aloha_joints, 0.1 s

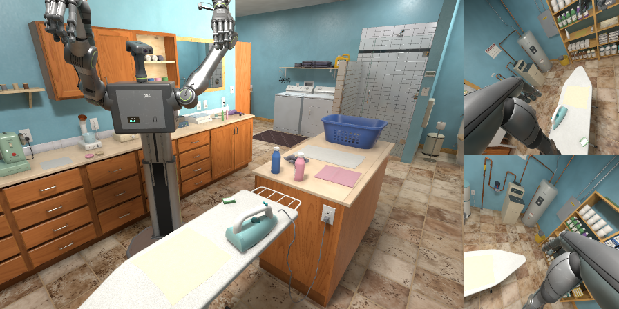R joints 120 8 36 13 -114 25, 722 25 1677, 0 0 -100, 100 0 0, 114, tips 18 -13 147, 25 124 148, 5 125 149, -15 125 145, -33 123 122. L joints 28 146 95 142 -76 12, 390 452 1675, 0 0 -100, -100 0 0, 114, tips 18 13 147, 25 -124 148, 5 -124 149, -15 -125 145, -33 -123 122. Torso joints 886. Camera 1574 434 1611, -93 6 -36, 7 100 -1
[0.497, 2.541, 1.664, 2.471, -1.329, 0.202, 1.00, 0.018, 0.013, 0.147, 0.025, -0.124, 0.148, 0.005, -0.124, 0.149, -0.015, -0.125, 0.145, -0.033, -0.123, 0.122, 2.087, 0.139, 0.623, 0.232, -1.995, 0.443, 1.00, 0.018, -0.013, 0.147, 0.025, 0.124, 0.148, 0.005, 0.125, 0.149, -0.015, 0.125, 0.145, -0.033, 0.123, 0.122, 0.886]

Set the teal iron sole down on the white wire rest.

[0.500, 2.508, 1.664, 2.427, -1.331, 0.211, 1.00, 0.018, 0.013, 0.147, 0.025, -0.124, 0.148, 0.005, -0.124, 0.149, -0.015, -0.125, 0.145, -0.033, -0.123, 0.122, 2.088, 0.139, 0.621, 0.231, -1.994, 0.443, 1.00, 0.018, -0.013, 0.147, 0.025, 0.124, 0.148, 0.005, 0.125, 0.149, -0.015, 0.125, 0.145, -0.033, 0.123, 0.122, 0.886]
